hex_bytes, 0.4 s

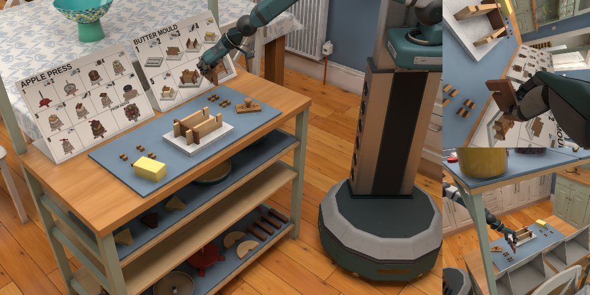R -88 807 1619, -30 83 48, -85 -1 -52, 5, tips 15 34 124, 21 54 126, 4 55 126. Base. Camera 961, -3 59 81, 100 4 0

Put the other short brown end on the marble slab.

95B943704792806784FFF8017F280D800800800800800800800800800
